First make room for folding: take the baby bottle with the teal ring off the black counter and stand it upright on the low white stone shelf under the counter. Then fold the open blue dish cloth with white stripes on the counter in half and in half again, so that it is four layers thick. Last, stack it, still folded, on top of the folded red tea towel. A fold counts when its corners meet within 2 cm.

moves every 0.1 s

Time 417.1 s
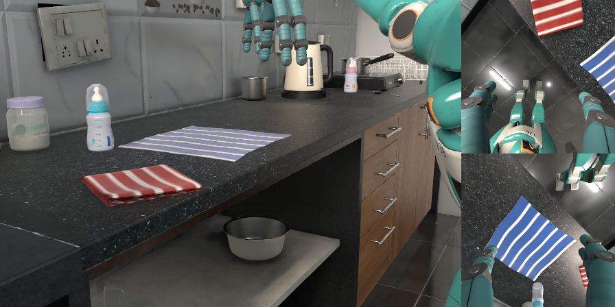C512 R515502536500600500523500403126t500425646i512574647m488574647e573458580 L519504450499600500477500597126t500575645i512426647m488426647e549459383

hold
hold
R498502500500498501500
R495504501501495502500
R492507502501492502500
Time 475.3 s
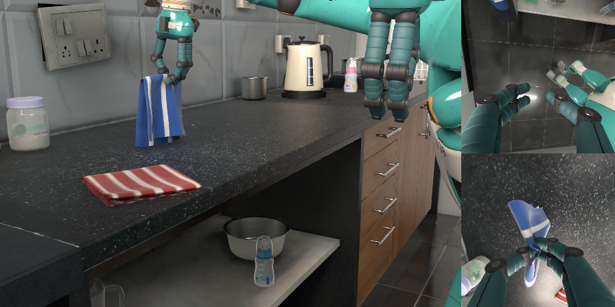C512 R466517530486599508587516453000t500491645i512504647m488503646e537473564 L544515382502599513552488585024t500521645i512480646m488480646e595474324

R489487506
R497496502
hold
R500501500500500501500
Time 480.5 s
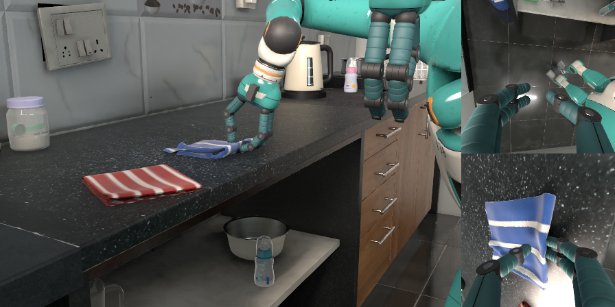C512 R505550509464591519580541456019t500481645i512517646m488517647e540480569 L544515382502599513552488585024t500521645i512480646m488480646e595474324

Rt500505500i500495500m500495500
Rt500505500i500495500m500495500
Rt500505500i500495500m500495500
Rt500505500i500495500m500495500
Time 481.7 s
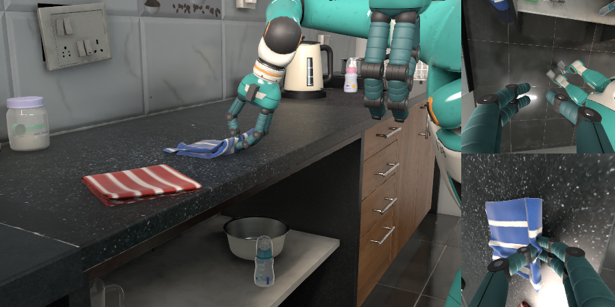C512 R505550509464591519580541456000t500492646i512506648m488505648e540480569 L544515382502599513552488585024t500521645i512480646m488480646e595474324

Rt500534477i500473484m500473484
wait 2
Rt500533478
R500499500
R498488499499500497500
R496475499497500494500
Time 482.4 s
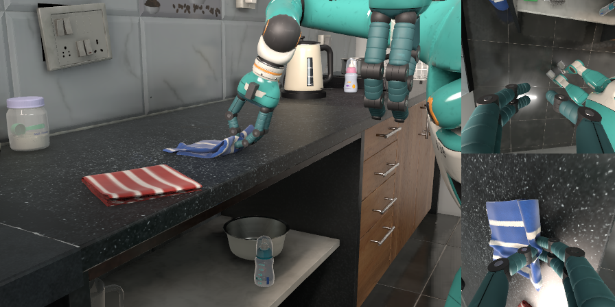C512 R505548509466592519581539456000t500492646i512506647m488504647e540479570 L544515382502599513552488585024t500521645i512480646m488480646e595474324

R495469498495501493500
R495468497495501492500
R495469495495503492500
R496472493494506492500
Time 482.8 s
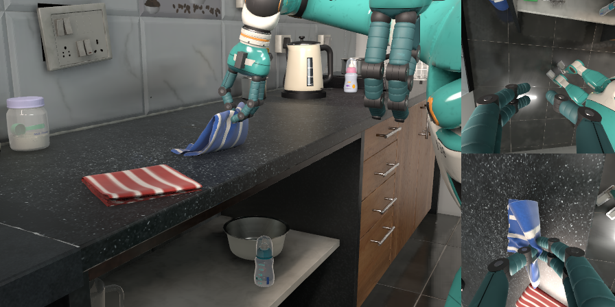C512 R503534507477597512584526452000t500492646i512506647m488504647e543475570 L544515382502599513552488585024t500521645i512480646m488480646e595474324

R497478491493508492500
R498483490493510493500
R498486489494511494500
R498488489494511494500
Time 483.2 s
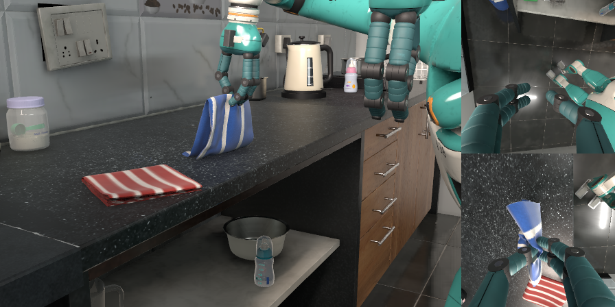C512 R503526503490599505578511438000t500493646i512506647m488504647e540473568 L544515382502599513552488585024t500521645i512480646m488480646e595474324

R498488490494511494500
R498488490494511494500
R499488490494511494500
R499488490494511494500
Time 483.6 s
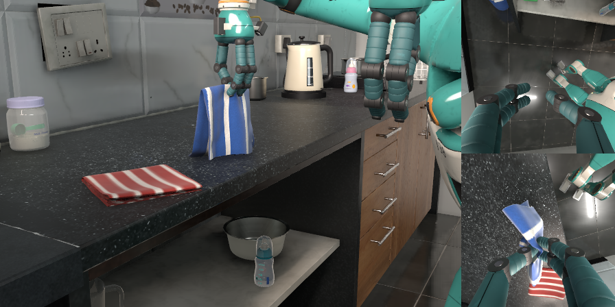C512 R503520498499600496567498426000t500492646i512506647m488504647e538473565 L544515382502599513552488585024t500521645i512480646m488480646e595474324

R499488490493511493500e498495496
R498489490493511494500
R499490491494510495500
R500491492495508495500
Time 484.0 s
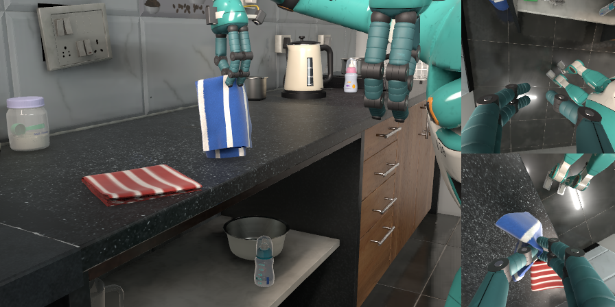C512 R502515493507599486553484417000t500492646i512506647m488504647e537471564 L544515382502599513552488585024t500521645i512480646m488480646e595474324

R499494495497505497500
hold
hold
hold
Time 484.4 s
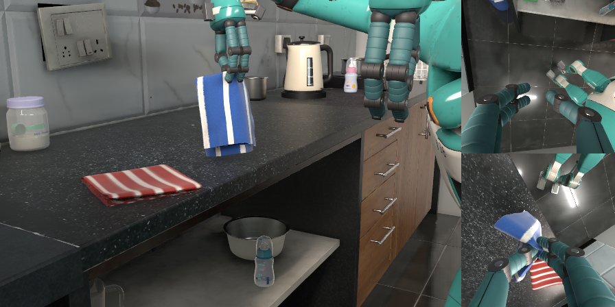C512 R502514492509598483549481415000t500492646i512506647m488504647e537471563 L544515382502599513552488585024t500521645i512480646m488480646e595474324

hold
hold
hold
hold
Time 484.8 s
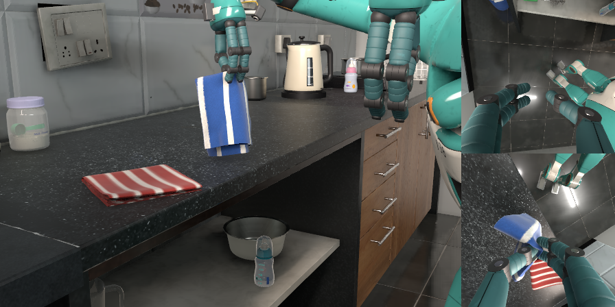C512 R502514492509598483549481415000t500492646i512506647m488504647e537471563 L544515382502599513552488585024t500521645i512480646m488480646e595474324

hold
hold
hold
hold
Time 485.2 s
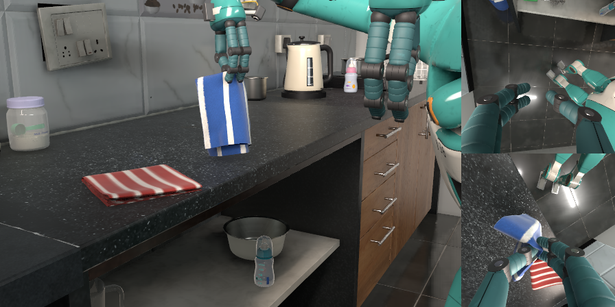C512 R502514492509598483549481415000t500492646i512506647m488504647e537471563 L544515382502599513552488585024t500521645i512480646m488480646e595474324

hold
hold
hold
hold
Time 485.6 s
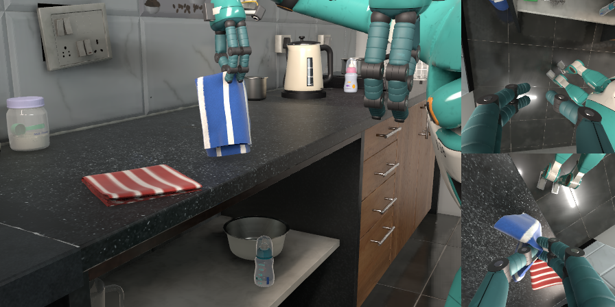C512 R502514492509598483549481415000t500492646i512506647m488504647e537471563 L544515382502599513552488585024t500521645i512480646m488480646e595474324

hold
hold
hold
hold
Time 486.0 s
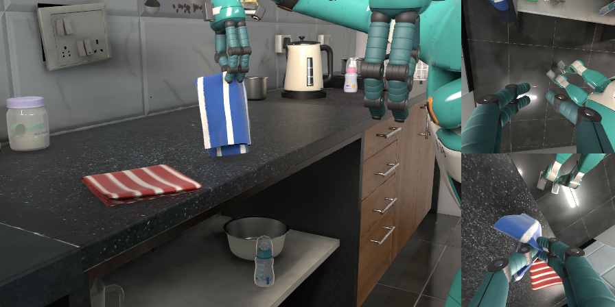C512 R502514492509598483549481415000t500492646i512506647m488504647e537471563 L544515382502599513552488585024t500521645i512480646m488480646e595474324

hold
hold
hold
hold
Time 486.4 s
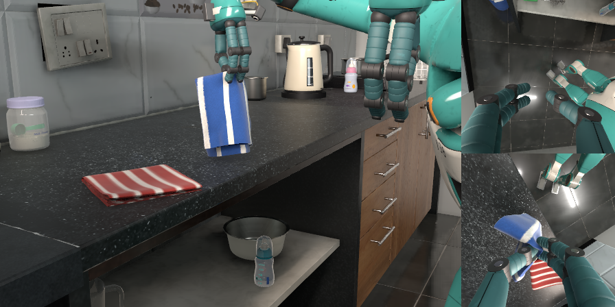C512 R502514492509598483549481415000t500492646i512506647m488504647e537471563 L544515382502599513552488585024t500521645i512480646m488480646e595474324

hold
hold
hold
hold
hold
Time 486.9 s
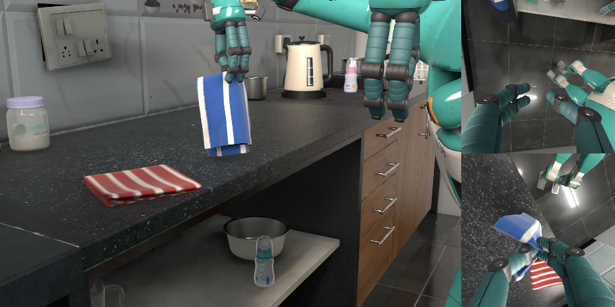C512 R502514492509598483549481415000t500492646i512506647m488504647e537471563 L544515382502599513552488585024t500521645i512480646m488480646e595474324

hold
hold
R495508510499500499500
R490515520
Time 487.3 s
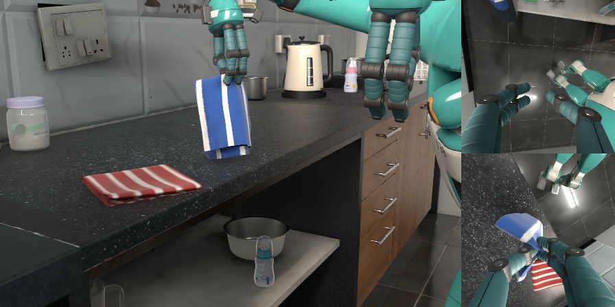C512 R501516495510598483549480415000t500492646i512506647m488504647e538472564 L544515382502599513552488585024t500521645i512480646m488480646e595474324

R487519524498500499500
R487519524498500499500
R487520524498500499500
R487520524497500499500
